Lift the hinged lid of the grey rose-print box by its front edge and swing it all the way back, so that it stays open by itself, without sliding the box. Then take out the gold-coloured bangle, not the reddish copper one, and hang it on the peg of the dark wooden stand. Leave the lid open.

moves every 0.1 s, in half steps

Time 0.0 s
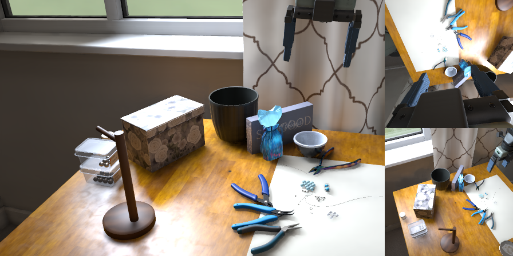C527 R551567437494599511405491529094e577520424

R500500500500500500495
R493506504501506501500
R486514511503514506483
R470524521504526510500
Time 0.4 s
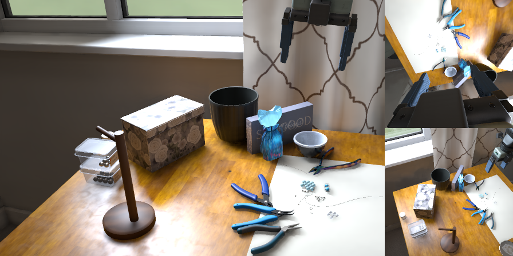C527 R550568438493599512406489533092e576521424

R459534529507538516471
R447542538507548521500
R444546540507552524476
R443546542505552526500
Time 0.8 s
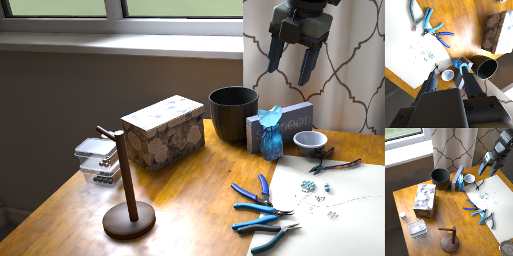C527 R539577446484596521427474563052e571529427

R442546540504552527481
R440546542503552528500
R440546542503552528482
R440548542501552533500
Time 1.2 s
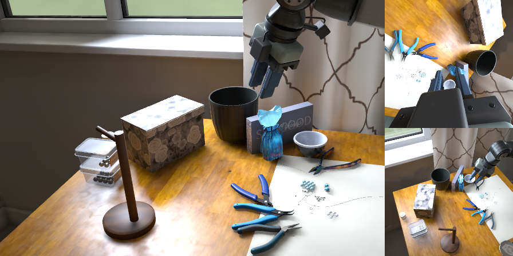C527 R528586454476592529456463582028e565539430

R443546542500550534483
R443548542498550535500
R440548542497550534495
R440548542494548537500
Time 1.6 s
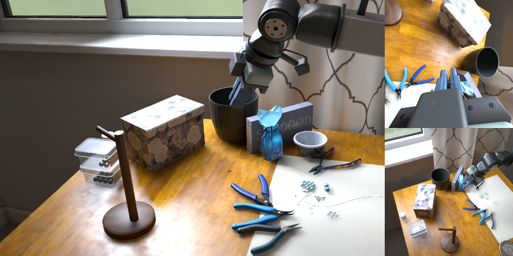C527 R514597463466585540502458591009e558551433

R440546542494546537500
R442544540494544540500
R440546542493544541500
R443546542491544542500
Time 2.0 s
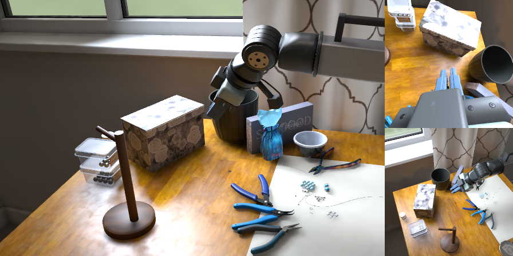C527 R502606472457577548541469586009e551563436

R443546542488542542500
R444544540488540542500
R447540538488536539500
R456534529491528534500
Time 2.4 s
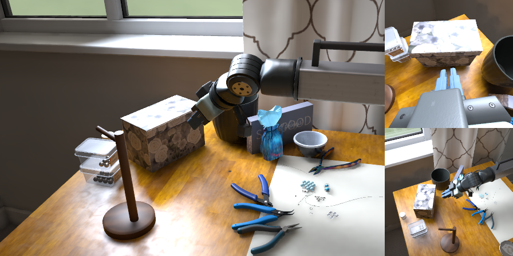C527 R491615480450567555568492573009e544576440

R470524521493520524500
R484514513496512516500
hold
R499500501
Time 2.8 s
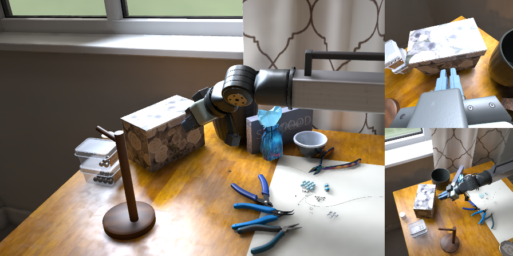C527 R488618482448564556574500568009e541581441

R500500500
hold
R496506504
R486516511
R480524517
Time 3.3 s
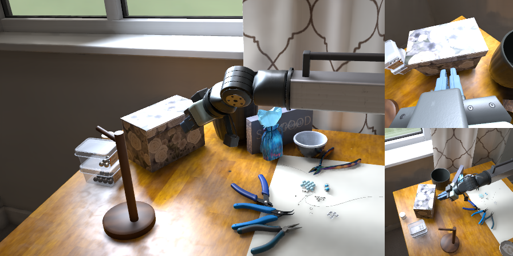C527 R486619483448564556574500568009e540582442

R477528520
R480522517
R483514514
R491498508
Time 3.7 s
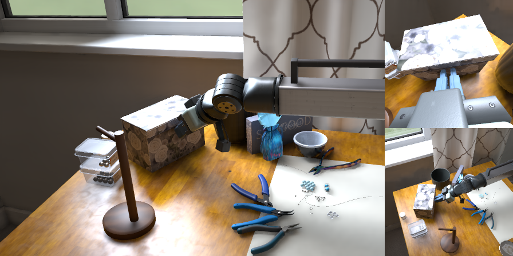C527 R482624486448564556574500568009e536586446

R497484503
R501470499
R501462499
R499454501
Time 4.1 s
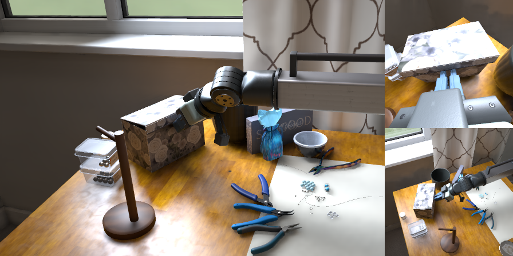C527 R482619487448564556574500568009e536582446

R496448504
R490440510497500497500
R484432515494500494500
R477434525492500491500
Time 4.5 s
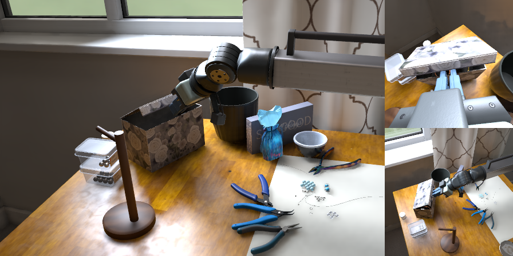C527 R480607488449566555574500568009e533570448

R471438531490500490500
R466446539487500490500
R461454543487500490500
R457462548489500489500
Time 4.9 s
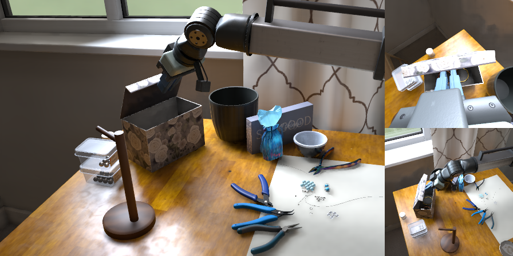C527 R475596495454573550574500568009e523556458

R451472550487500487500
R454482550489500489500
R459490546489500491500
R466496536490500493500
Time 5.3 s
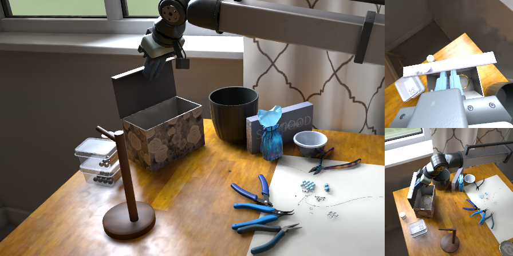C527 R465591506460581543574500568009e510548471

R470500532493500493500
R477502525494500494500
R484504521496500496500
R490504513
